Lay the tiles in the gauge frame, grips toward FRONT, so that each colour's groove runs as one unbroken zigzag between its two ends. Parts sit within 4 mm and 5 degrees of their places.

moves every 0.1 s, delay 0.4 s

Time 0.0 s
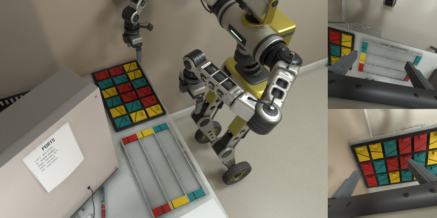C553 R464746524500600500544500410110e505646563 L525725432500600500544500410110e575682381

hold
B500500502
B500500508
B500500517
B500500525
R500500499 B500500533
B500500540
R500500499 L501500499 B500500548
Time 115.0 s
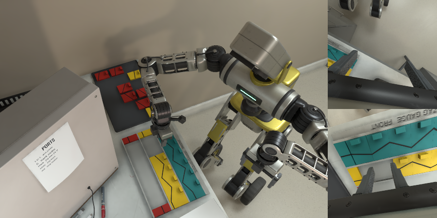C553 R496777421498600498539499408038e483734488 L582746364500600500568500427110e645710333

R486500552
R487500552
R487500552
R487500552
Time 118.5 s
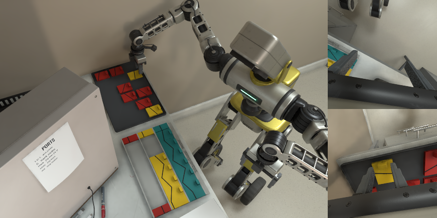C553 R468785533499600499540500408038e532706557 L582746364500600500568500427110e645710333

R500500500500500500462
hold
hold
hold
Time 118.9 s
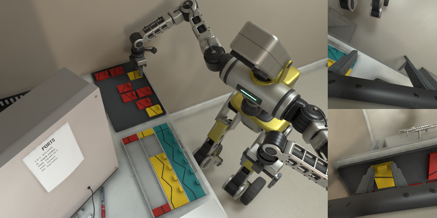C553 R468788534499600499540500408038e531707556 L582746364500600500568500427110e645710333

hold
hold
R500494500
R501487498
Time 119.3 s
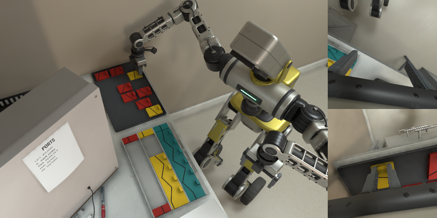C553 R468788534499600499540500408021e531707556 L582746364500600500568500427110e645710333

R503482489
R505481478
R508486465499500501500e499502500
R511492455
R511496449499500501500
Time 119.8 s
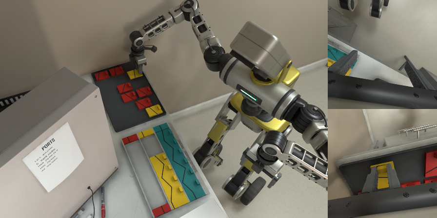C553 R468785533499600499540500408021e532706557 L582746364500600500568500427110e645710333

R512499449499500501500
R511500449499500502500
R511500449
R512501449499500501500
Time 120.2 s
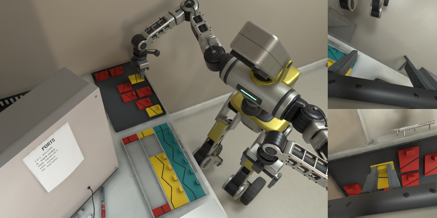C553 R472779516498600499540500408021e531706556 L582746364500600500568500427110e645710333

R512500450499500501500
R512499449499500501500
R512500448499500502500
R511500449499500502500
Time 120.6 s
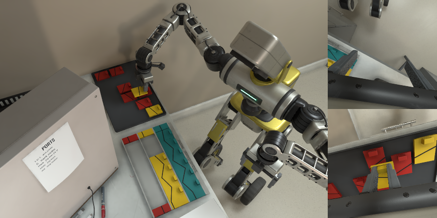C553 R477779493496600498540500408021e522709553 L582746364500600500568500427110e645710333

R511499449498500501500
R511499450498500501500
R511500450499500502500
R511501450e473519451
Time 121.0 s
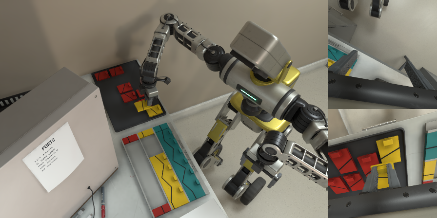C553 R482779471493600497540500408021e507716543 L582746364500600500568500427110e645710333

R511501450499500501500
R511500450499500502500
R511500451499500502500
R510502457
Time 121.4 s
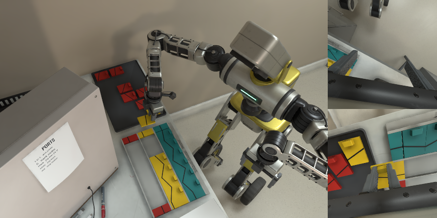C553 R487779448491599496540500408021e492727526 L582746364500600500568500427110e645710333

R508504466499500501500
R506504477
R504504486
R501503494
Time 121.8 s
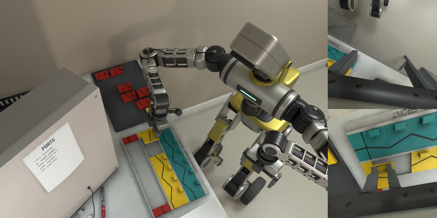C553 R492779427489599495540500408021e484733502 L582746364500600500568500427110e645711333

hold
hold
R500500500
R500501500
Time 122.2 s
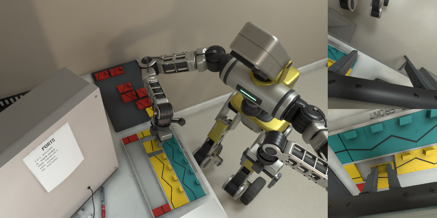C553 R494781417488599494540500408021e483736490 L582746364500600500568500427110e645711333

R500507500500500501500
R501514501499500502500
R501514500
R502509499
R506505498
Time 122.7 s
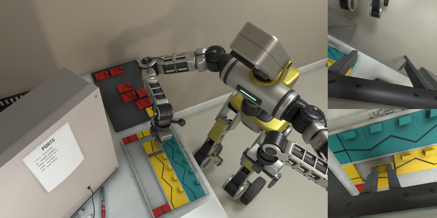C553 R494782417488599494540499408021e483737490 L582746364500600500568500427110e645711333

R508502497501500499500
R505501497502500496500
R503502498503500493500e499497496
R502502500503500491500
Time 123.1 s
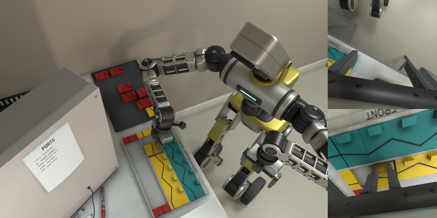C553 R495787417486599493540499408021e484739491 L582746364500600500568500427110e645711333

R502502500503500492500
R501502500502500495500
R501502501
R501502501
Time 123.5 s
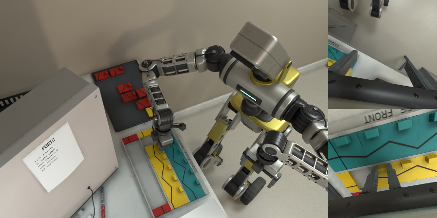C553 R496788416492600496540500408021e484739488 L582746364500600500568500427110e645711333

hold
hold
R501502501501500499517
hold
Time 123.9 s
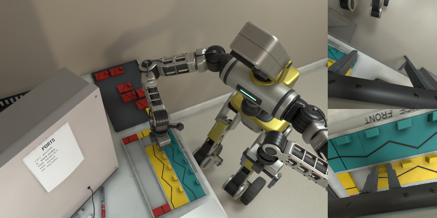C553 R495788416498600498540499408021e484739488 L582746364500600500568500427110e645711333

R500501500500500500500
hold
hold
hold
R500494500
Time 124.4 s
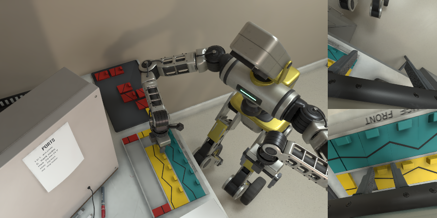C553 R496788416498600499540500408038e484739488 L582746364500600500568500427110e645711333

R500487502
R500480508
R499477516
R499481530
R499489542
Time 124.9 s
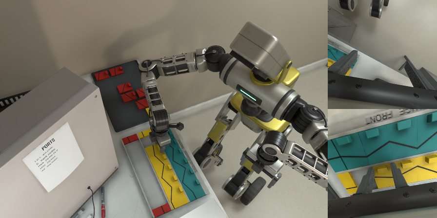C553 R496787417498600499540500408038e484739488 L582746364500600500568500427110e645711333

R499495549501500499500
R498499550
R497501549
R496501548
